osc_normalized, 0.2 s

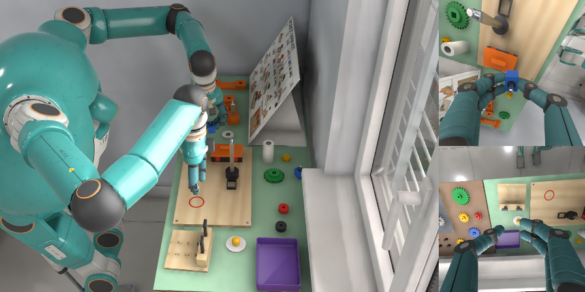R 397 -269 262, 0 0 -100, 13 99 0, 25, tips 0 -21 145, 12 21 146, -12 21 146. L 446 92 155, 7 13 -99, -99 -12 -8, 16, tips 0 16 144, 12 -17 146, -12 -17 146. Base. Camera 414 -1147 1114, 3 76 -65, 100 -7 -3

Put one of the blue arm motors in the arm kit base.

[0.000, 0.000, 0.000, 0.000, 0.000, 0.000, 0.60, 0.000, 0.000, 0.000, 0.000, 0.000, 0.000, 0.000, 0.000, 0.000, 0.079, -0.233, 0.134, 0.029, -0.030, -0.091, 0.99, 0.000, 0.000, 0.000, 0.000, 0.000, 0.000, 0.000, 0.000, 0.000, 0.000, 0.000, 0.000]
